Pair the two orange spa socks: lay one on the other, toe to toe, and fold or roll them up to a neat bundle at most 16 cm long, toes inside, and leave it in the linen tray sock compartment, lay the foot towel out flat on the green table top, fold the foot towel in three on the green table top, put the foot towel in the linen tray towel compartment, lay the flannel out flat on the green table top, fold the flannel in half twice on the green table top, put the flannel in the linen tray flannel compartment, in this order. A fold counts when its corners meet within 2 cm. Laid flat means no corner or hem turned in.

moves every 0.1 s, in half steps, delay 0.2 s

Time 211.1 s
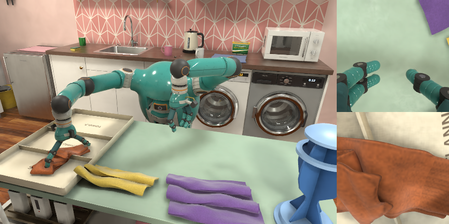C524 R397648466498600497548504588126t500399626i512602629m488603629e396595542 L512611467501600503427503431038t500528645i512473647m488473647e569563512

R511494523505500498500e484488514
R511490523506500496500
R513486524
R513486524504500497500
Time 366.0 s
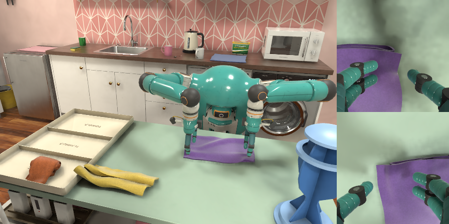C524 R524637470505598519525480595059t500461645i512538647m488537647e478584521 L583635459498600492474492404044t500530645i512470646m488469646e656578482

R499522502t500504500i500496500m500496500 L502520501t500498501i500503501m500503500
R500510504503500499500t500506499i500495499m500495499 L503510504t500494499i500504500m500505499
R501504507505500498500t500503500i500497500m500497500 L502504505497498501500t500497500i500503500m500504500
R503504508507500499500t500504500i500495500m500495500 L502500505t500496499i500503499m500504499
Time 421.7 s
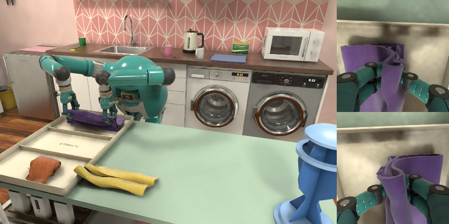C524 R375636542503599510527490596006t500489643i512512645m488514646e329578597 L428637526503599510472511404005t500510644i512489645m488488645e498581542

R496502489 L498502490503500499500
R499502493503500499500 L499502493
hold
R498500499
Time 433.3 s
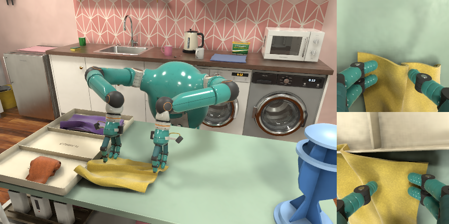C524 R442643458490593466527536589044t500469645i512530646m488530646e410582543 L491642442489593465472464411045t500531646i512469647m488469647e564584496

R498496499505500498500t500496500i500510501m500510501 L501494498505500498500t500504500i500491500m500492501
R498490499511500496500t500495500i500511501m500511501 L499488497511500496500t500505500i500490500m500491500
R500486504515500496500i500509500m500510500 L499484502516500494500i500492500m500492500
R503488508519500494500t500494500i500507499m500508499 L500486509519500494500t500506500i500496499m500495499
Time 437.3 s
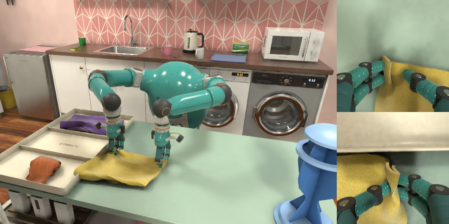C524 R446646472501600503524497597002t500491641i512510644m488510644e415585539 L495645455500600502470502404023t500522645i512481647m488481647e557587495

L504506506i500505500m500505500
Lt500491496i500508497m500508497
Rt500516492i500486494 L502506501500500500500t500480492i500515494m500514494
Lt500475488i500519491m500518491
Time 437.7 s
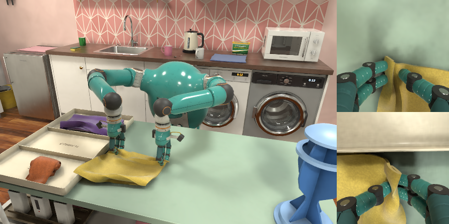C524 R446646473500600502524498597001t500491642i512509644m488509645e413584540 L496645457500600502470501404014t500517645i512486647m488486647e559587495

Rt500517491i500485493m500485493 Li500518492
Rm500484493 Lm500517493
hold
hold
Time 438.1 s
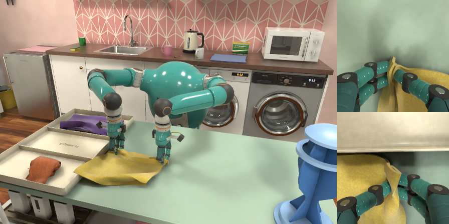C524 R446646473500600502524498597001t500491642i512509645m488509645e413584540 L496646457500600501470501405003t500509643i512489645m488489645e559587495

Rt500518491 Lt500480489i500518492m500517492
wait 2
R500496500i500484493 L499496497
R498488499 L499488497
R499478497497502501500 L499478497497500501500
R499468497495502502500 L499468497495500502500
R499460497490500502500m500483492 L502460496490500502500
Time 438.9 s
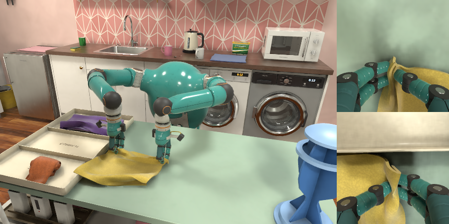C524 R446644473500600502524498597001t500491642i512509645m488509645e414584540 L496644456500600502470501405003t500509643i512489646m488490645e559587495

R499456497488500503500 L503454495488500503500
R500448496485502504500 L502448496485500504500
R502442496482502505500t500519490 L502442496484500506500
R502440496482502505500 L502440496483500507500
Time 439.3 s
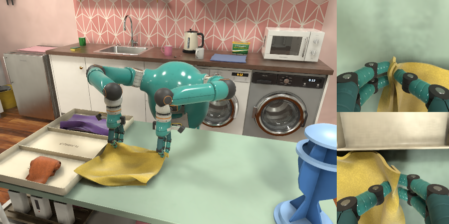C524 R446635473498600494525506597001t500491642i512509645m488509645e412580542 L496635455498600494470494405003t500510643i512489646m488490645e561582496

R503440495484502506500 L504440497481500506500
R505440494484502506500 L506442496482500505500
R509440495482500505500 L509442495482500505500e522466515
R512442495482500505500 L511442496484500506500
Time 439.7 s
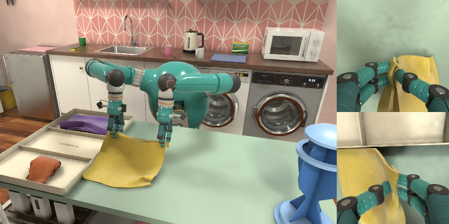C524 R446622471494598481526520595001t500491643i512509645m488509645e411573546 L496622454494598481471480407003t500510643i512489645m488490645e566576498

R512440495481502506500e506466514 L514442498483498507500
R515442496481502506500 L514442498481500506500
R519444498482502505500 L518444495482500505500
R522448500482502505500 L521446497484500506500
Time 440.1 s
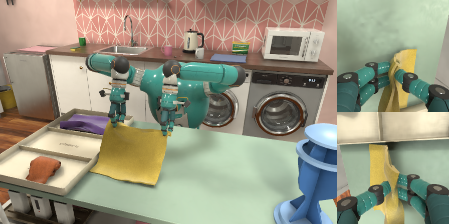C524 R448609470490594468525534591001t500491643i512509645m488509645e411567549 L499609453490594468472466410003t500510644i512490645m488491645e571569501

R525446499482502505500 L527446500482500505500
R526446502484502506500i500484493 L529446501481500506500
R526448502484500506500 L529448501484500506500
R526452502485500504500 L526454502487500505500
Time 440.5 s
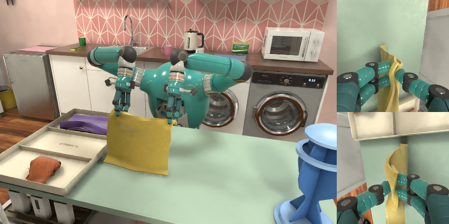C524 R453597469487589456525546585001t500491643i512509645m488509645e413561551 L504597453486589456473454416003t500511644i512490645m488491645e578565504

R522458500488502503500e513494495 L521460502489500504500
R521466499i500484492 L519466503t500478488
R516472499 L520470501497498501500
R513478500 L516478499
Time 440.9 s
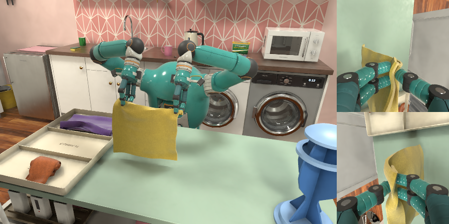C524 R458587469484583447524555580001t500491643i512508645m488509645e416557552 L509587453483584448475445420003t500511644i512490645m488491644e585563507

R511486501 L511482501
R504492500
hold
hold
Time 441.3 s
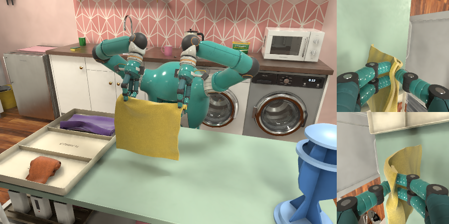C524 R461583469484583447525555580001t500491643i512508645m488509645e419556551 L512583453483583447476445420003t500511644i512490645m488491644e586561509

L500500500
hold
hold
hold
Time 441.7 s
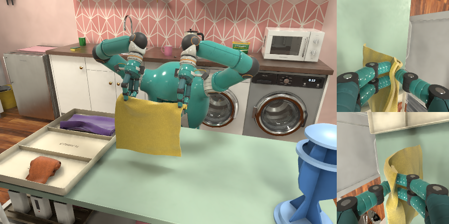C524 R461583469484583447524555580001t500491643i512508645m488509645e420556551 L512583453484583447476445420003t500511644i512490645m488491644e586561509

hold
hold
hold
hold
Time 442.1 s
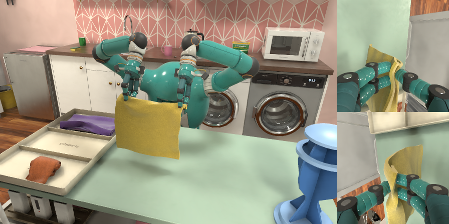C524 R461583469484583447524555580001t500491643i512508645m488509645e420556551 L512583453484583447476445420003t500511644i512490645m488491644e586561509

hold
hold
hold
hold
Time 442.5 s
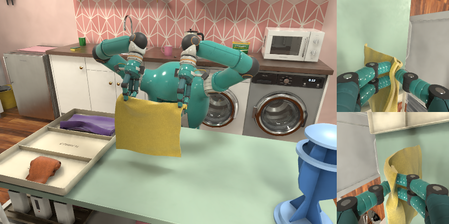C524 R461583469484583447524555580001t500491643i512508645m488509645e420556551 L512583453484583447476445420003t500511644i512490645m488491644e586561509

hold
hold
hold
hold
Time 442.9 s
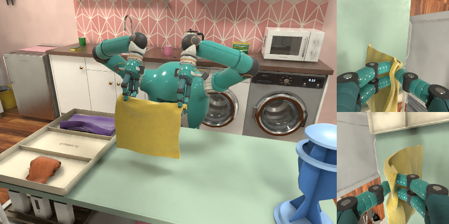C524 R461583469484583447524555580001t500491643i512508645m488509645e420556551 L512583453484583447476445420003t500511644i512490645m488491644e586561509

hold
hold
hold
hold
